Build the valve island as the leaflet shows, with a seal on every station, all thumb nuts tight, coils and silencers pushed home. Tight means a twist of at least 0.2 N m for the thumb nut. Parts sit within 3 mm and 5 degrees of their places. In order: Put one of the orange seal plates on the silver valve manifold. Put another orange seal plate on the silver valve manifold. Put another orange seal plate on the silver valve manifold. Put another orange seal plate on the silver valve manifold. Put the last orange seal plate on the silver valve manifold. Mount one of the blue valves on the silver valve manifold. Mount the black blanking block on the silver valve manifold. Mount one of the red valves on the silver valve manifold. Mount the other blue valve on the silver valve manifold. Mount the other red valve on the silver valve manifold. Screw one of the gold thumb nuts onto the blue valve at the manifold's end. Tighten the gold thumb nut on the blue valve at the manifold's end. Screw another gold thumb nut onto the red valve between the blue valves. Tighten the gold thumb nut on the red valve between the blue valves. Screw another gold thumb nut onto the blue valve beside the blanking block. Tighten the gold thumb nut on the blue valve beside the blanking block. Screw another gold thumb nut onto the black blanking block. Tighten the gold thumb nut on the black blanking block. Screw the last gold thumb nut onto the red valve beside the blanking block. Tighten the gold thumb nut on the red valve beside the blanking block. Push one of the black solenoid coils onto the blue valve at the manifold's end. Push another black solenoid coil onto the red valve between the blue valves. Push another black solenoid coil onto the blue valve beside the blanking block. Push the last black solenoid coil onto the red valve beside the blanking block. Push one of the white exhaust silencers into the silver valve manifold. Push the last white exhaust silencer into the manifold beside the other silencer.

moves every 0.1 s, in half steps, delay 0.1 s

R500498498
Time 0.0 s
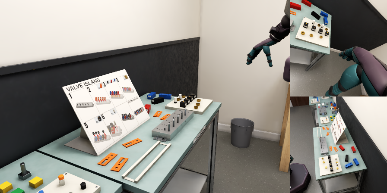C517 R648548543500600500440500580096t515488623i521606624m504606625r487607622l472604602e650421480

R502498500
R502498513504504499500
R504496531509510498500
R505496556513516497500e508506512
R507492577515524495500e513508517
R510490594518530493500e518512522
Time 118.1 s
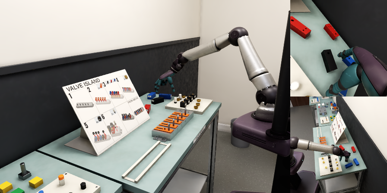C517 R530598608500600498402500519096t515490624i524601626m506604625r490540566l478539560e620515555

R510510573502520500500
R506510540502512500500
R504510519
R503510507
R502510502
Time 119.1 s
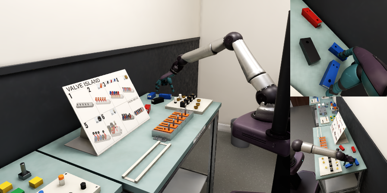C517 R531602620500600499405500531096t515490624i524601626m506604625r490540566l478539560e618519558

hold
hold
hold
R502502500502500500500
R502506502
R502516502
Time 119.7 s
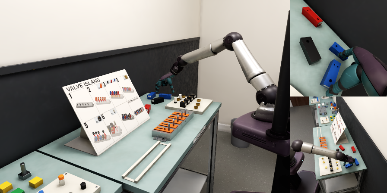C517 R531604620500600499405500531096t515490624i524601626m506604625r490540566l478539560e618519558

R502526502
R502532500
R502534500t500506501i500498500m500495500
R502528498i500498500
R502520498i500499499m500495500
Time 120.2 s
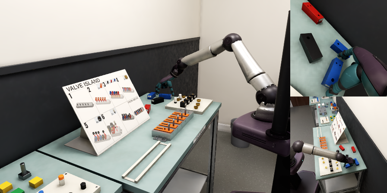C517 R531609621500600500405500531096t515491624i524600626m506603625r490540566l478539560e617521560

Ri500506498m500495500
Rt500498500m500495500
Rm500495500
Rm500495500
Rm500499500
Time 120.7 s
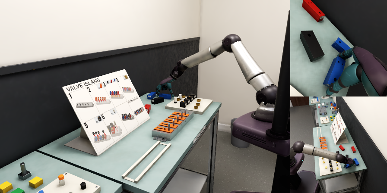C517 R531611621500600500405500531089t515493625i523600626m506595625r490540566l478539560e617522561

Rt500507502i501500500m500497500r500501499l500501499
Rt500509502i500499500m500497500r500500497l501500498
Rt500511502i500498500m500495500l501500497
Rt500511502m500494500r500500497l501500497
Rt500511502i500498501r500500497
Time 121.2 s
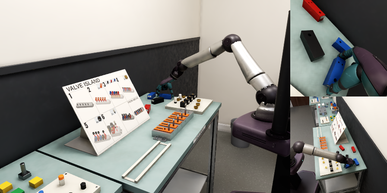C517 R531611621500600500405500531085t515495625i523598627m506593625r490540564l479539558e617522561

R502496500t500512502m500493500r500500497l500500498
R502492500t500513502i500497501r500500497l500501498
R500478498t500513502m500491500l500501498
R501458496t500514502i500496501m500490499r500501498l500501498
R501434486
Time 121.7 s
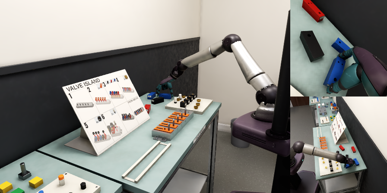C517 R531609620500600500405500531082t515498626i524597627m506593626r490540560l479540554e617521560

R499414467500502500500t500516502i500495501m500488499r500501498l500501498
R496406438
R492408407500504500500
R491424382500506500500t499517502r499501498l500501499
R491448365500506500500
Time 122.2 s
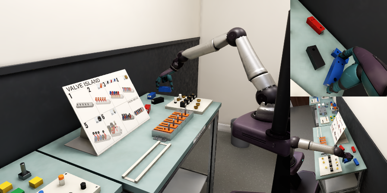C517 R530594611500600500405500532082t516498626i524596627m506593626r490541558l478541552e619513552

R490470357500506500500
R489486355500506500500
R489492355500506500500
R489496355500506500500r500501499
R489496355500506500500
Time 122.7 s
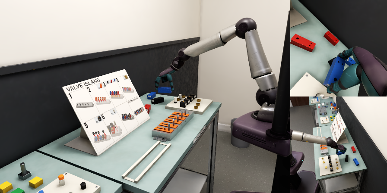C517 R527589583500600500407499536082t515498626i524596627m506593626r490542556l478542551e622503533

R489498353500506500500
R489498353500506498500
R489498355498506500500
R489498355498506500500
R489496355500506500500
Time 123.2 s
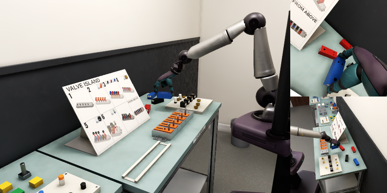C517 R524589554500600500408500540082t515498626i524596627m506593626r490543556l478542551e624498517

R489496355500506500500
R489496355500506500500
R489498355500506500500
R489498355500508500500
R489498353
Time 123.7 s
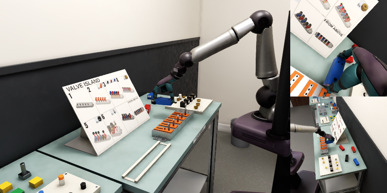C517 R521589525500600500410500544082t515498626i524596627m506593626r490543556l478542551e625496506

R489498355500508500500
R487498354
R487498354500506500500
R487496361500506502500
R489498371500506502500
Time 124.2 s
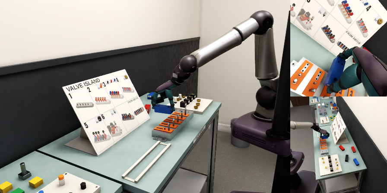C517 R518589496500600501412500548082t515498626i524596627m506593626r490543556l478542551e622497499

R493498394
R494498427498504500500t500516502i499495501m500487499
R499500457
R500506482
R502510492
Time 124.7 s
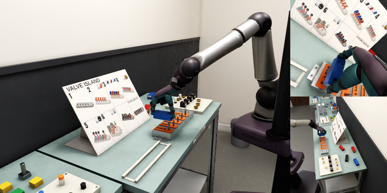C517 R516589479500600500414500550082t515498626i523596627m506593626r490543556l478542551e618499494

R502508498
R502506500
hold
hold
hold
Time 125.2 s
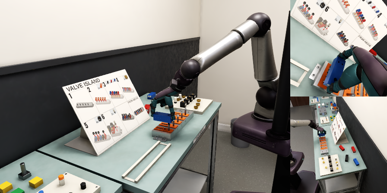C517 R516591478500600500414500550082t515498626i523596627m506593626r490543556l478542551e617499493

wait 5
R504498503500500502500
R504498503499500504500
R505500503497500505500
R506500501494500507500
hold
hold
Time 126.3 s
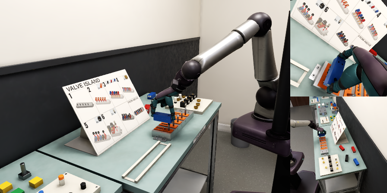C517 R517592479498600498414499550082t515498626i523596627m506593626r490543556l478542551e618499494

R502502500
R502506500
R502510500
R502512500t499515501
R502512500
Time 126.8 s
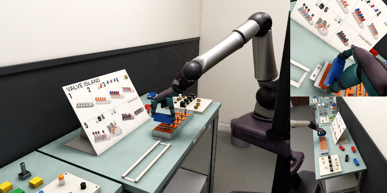C517 R517593479497600497414499550082t515498626i523596627m506593626r490543556l478542551e618499494

R502512500
R502512500
R502512500
R504512501
R504512501
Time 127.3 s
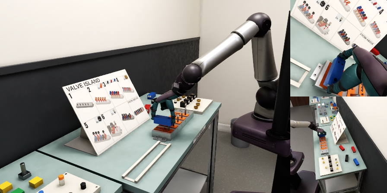C517 R517595479497600497414499550081t515498625i523596627m506593626r490543556l478542551e617499493

R504512501
R502514500
R502514500
R502514500
R504512501
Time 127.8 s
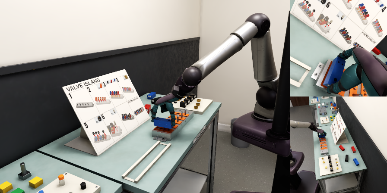C517 R517598479497600497414499550081t515498625i523596627m506593626r490543556l478542551e615500492

R504512501
R502512500
R502512500
R502510500
hold
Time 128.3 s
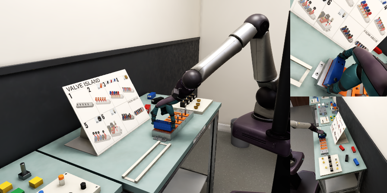C517 R517601479497600497414499550081t515498625i523596627m506593626r490543556l478542551e614501491

hold
hold
R504500501t499511502i500497501m500491500
Rt500504501i500499500m500497500
Rt500499500i500501500m500501500
Rm500501500
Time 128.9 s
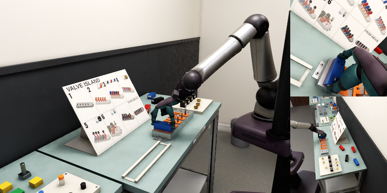C517 R517602479496600497414498550083t515497626i523597627m506593626r490543556l478542551e614501491

R502498500m500501500
R502494500
R502486500
R502468500
R502450500
R501446504500502502500m500499500
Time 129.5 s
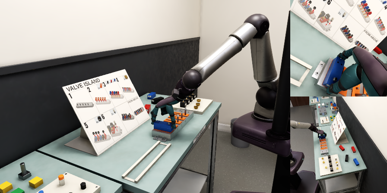C517 R517600479497600497414499550085t515496625i523597627m506595626r490543556l478542551e615500492

R503452515500506500500t500497500i500502500m500506500r500499501l500499501
R502470539500518500500t500495499i500503499m500509500r500497503l500500503
R502482570500532500500t500495499i500505499r500498506l500499504
R502492602500548500500t500497499i500505499l501498506
R501496625500558500500t500498499r500500503
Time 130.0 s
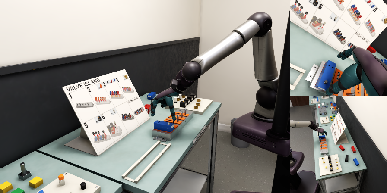C517 R517593484496600497418498557094t515493625i523600626m506603626r490540559l478541554e618499494

R500498639500566498500r500500502l500500502
R501498645500568498500i501501500r500500502l500500502
R503498647502570498500t500499500r500500502e462516496
R503498647502568498500r500500502
R503498647502568498500r500500502
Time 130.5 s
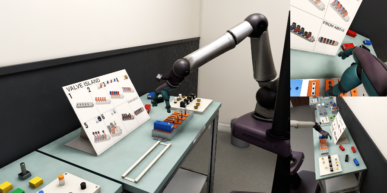C517 R517592510496600499449499586096t515490624i524603625m506604626r490540564l478540559e614500495

R503498647500568498500r500500502l501499501
R503498647500570498500
R501498647500570500500
R501498647500568500500
R503498647500568500500
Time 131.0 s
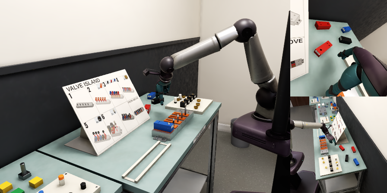C517 R517592539498600501494499600096t515490624i524602626m506604626r490540566l479539560e603505497

R503498647500568498500
R503498647500568498500
R503498647498568498500
R503498646498568500500
R503500646498568500500
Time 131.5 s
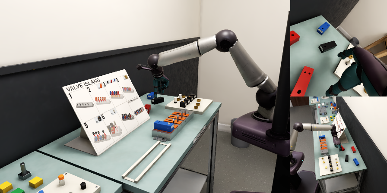C517 R516592569499600501540499592096t515490624i524602626m506604626r490540566l479539560e587517506

R502502639500566500500
R504514621500556500500
R503526596500544500500
R504542562500528502500
R503552533500516500500
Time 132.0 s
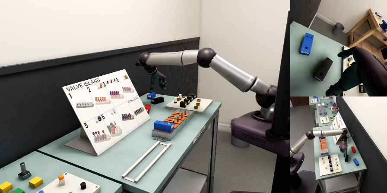C517 R517594596500600501576500565096t515490624i524602626m506604626r490540566l479539560e572541530

R503546513
R503534505
hold
hold
hold
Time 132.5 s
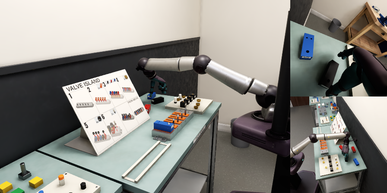C517 R517602599500600500579499561096t515490624i524602626m506604626r490540566l479539560e571545531

R502500498
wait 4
R504498499
hold
hold
hold
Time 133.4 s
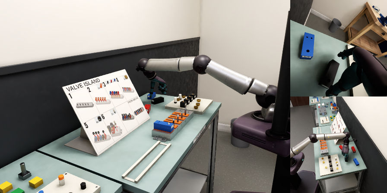C517 R517602599500600501579499561096t515490624i524602626m506604626r490540566l479539560e571545531

R502500498
R502506500
R502516500500498502500
R502528500
R504538501
R502540498500500500500t500506501i500497500m500496500
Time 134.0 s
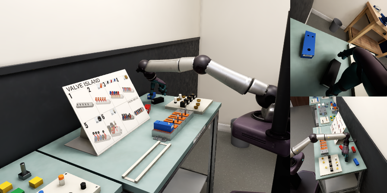C517 R517605599500600500578500562096t515490624i524602626m506604626r490540566l479539560e571545531

R502532498i500497500
R502520498t500506500
Rt500504500i500505499m500496500
R502504500t499504500i500507498
Rt499499500m500496499
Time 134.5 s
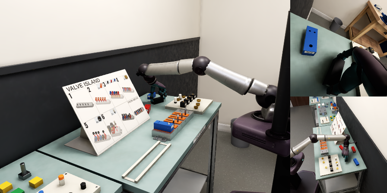C517 R516611599500600500579500562086t515497624i524600626m506598626r490540566l479539560e570547531

R504500501m500496500
Rt500498500m500496500
Rm500495500
Rm500495500
Rt500505501i500499500m500498500l500500499
Rt501514502i500496501m500496500r500501498l500500498
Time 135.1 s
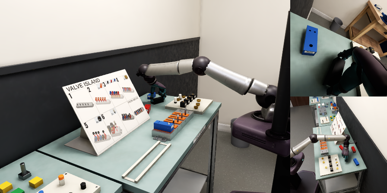C517 R517611599500600500579500562087t515495624i524602626m506593625r490540566l479539560e570547531

Rt501522502i500492502m500492500r500500497l501500497
R502496500t500522501i500495501m500490499
R504492501t500520501m500489499r500500497l501501497
R504480501r500500497
R504460499l500500498
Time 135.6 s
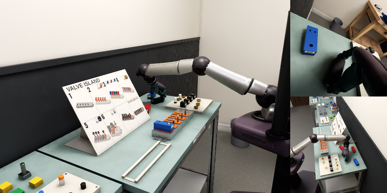C517 R517611599500600500579500562081t515499625i524597627m506593626r490540562l479539556e570547531

R506436489500494500500r500500497l500500498
R510416471500482500500
R515408446500466500500r500501497l500501498
R521406415500446500500
R529422389500430500500
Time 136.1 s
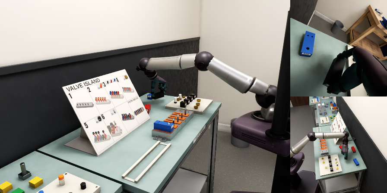C517 R517599596500600500574500568081t515499625i524597627m506593626r490540559l479540554e573538526

R534444372500418500500r500501498l500501498
R536466364500414500500
R536484360500412500500
R535492360500412500500r499501499l500501499
R535498360500410500500
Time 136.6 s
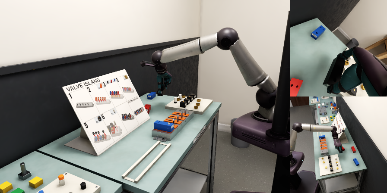C517 R523588570500600500523500597081t515499625i524597627m506593626r490542556l478541551e599507504

R535498360500410500500
R535498360500410500500
R535498360500410500500
R535498360500410500500
R534498362500412500500
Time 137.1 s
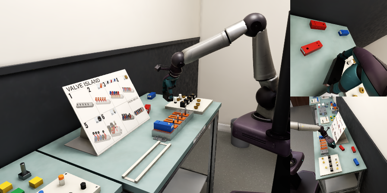C517 R529589542500600500463499593081t515499625i524597627m506593626r490542556l478542551e623497500

R534496364500412500500
R532496374500420500500
R528496393500432500500
R520498420498450500500
R512498449498468500500
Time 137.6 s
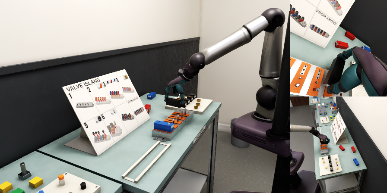C517 R535589517500600501419499559081t515499625i524597627m506593626r490542556l478542551e638494502

R507502475
R504506491
R503508496
R502508500
R502506500
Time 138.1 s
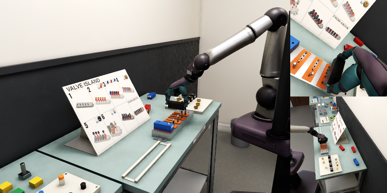C517 R536589512500600500414500551081t515499625i524597627m506593626r490542556l478542551e639494502

hold
hold
R502498500500498500500
hold
hold
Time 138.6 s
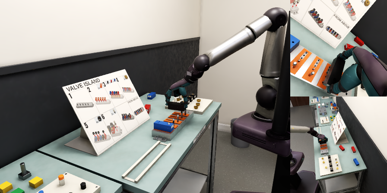C517 R536591512500600500414500551081t515499625i524597627m506593626r490542556l478542551e638494502

hold
hold
R502498500498500502500
R504500501495500503500
R504502501495500505500
R504502501495500505500
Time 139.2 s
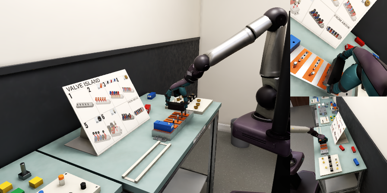C517 R536591512499600499413500550081t515499625i524597627m506593626r490542556l478542551e638494502

R504502501
hold
R504504501
R502506500
R502510500
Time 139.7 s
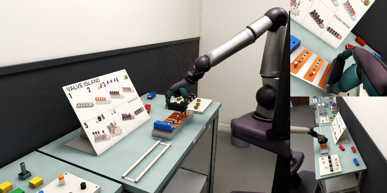C517 R536592512497600497413499550081t515499625i524597627m506593626r490542556l478542551e639494502

R502512500
R502512500
R502512500
R502512500
R502512500
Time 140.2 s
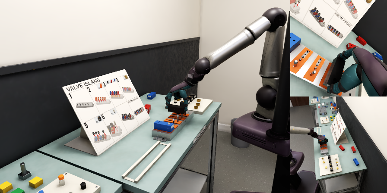C517 R536594512497600497413499550081t515499625i524597627m506593626r490542556l478542551e637494502

R502512500
R502512500
R502514500
R502514500
R502514500
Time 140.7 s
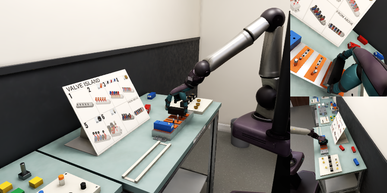C517 R536597512497600497413499550081t515499625i524597627m506593626r490542556l478542551e635495502

R502512500
R502510500
R502512500t500518501r500501500
R502512500
R502512500
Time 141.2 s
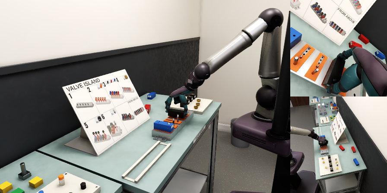C517 R536601512497600497413499550081t515499625i524597627m506593626r490543556l478542551e633495501

hold
hold
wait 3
R502500500t500514501i499498501m500491500
Rt500505500i500499500m500497500
Rt500499500i500501500m500501500
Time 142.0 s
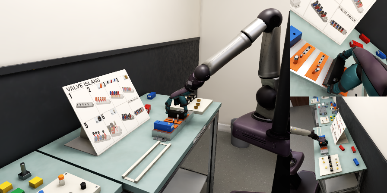C517 R536602512497600497413499550081t515499625i523597627m506593626r490543556l478542551e632495501

Rt500498500i500502499m500502500
R502498500i500502500
hold
Ri500498501
Ri500495501
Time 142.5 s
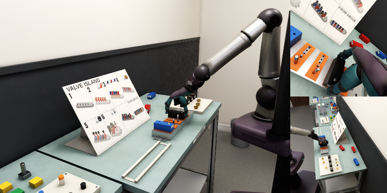C517 R536602512497600497413499550086t515496625i523599626m506595626r490543556l478542551e632495501

Ri500495501
R502492500
R504484501i500497500
R504464499
R502450500498498500500i500497500
R500448510498492500500
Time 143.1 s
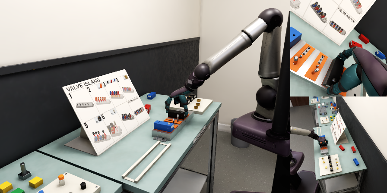C517 R536599512497600497413499550083t515496625i523594627m506595626r490543556l478542551e635495502

R496456522500480500500t500497500i500503500m500505500r500500501l500500501
R491472535500468500500t500495499i500508499m500508500r500498504l501498504
R485484546500458500500t500495499i500509498r500499503l500499503
R481494553502452500500i500506498r500498506l500499504e481502525
R480498557502448500500t501498500i500503499r500500504e472504537
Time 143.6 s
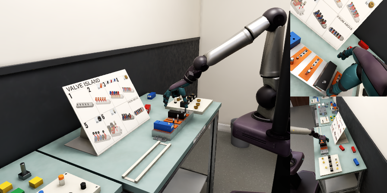C517 R535592517499600496406500534094t514492624i523600626m506603626r490542559l478541554e636495504

R475496562502442500500r500500504l501498504e467506552
R473496564502438500500r500500502
R468496565502436502500i500504499r500500502l501499503
R461496574501424504500t500499500r500500502
R450496588501410504500r500500502
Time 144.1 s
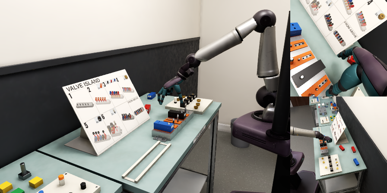C517 R529592530501600497400501495096t515491624i523602626m506603626r490541564l479539558e628497516

R435496597501394504500r500499501
R426498601501388504500l500500501
R422504594501388504500
R419514586502394502500
R422526574502402502500
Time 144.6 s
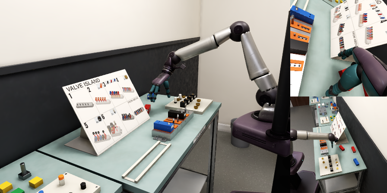C517 R515592548501600499428500431096t515490624i523604625m506603626r490540566l478539560e608514543

R427538559502414502500
R431548547502424502500
R446546534502440502500
R461538521502456500500
R479524512502474500500
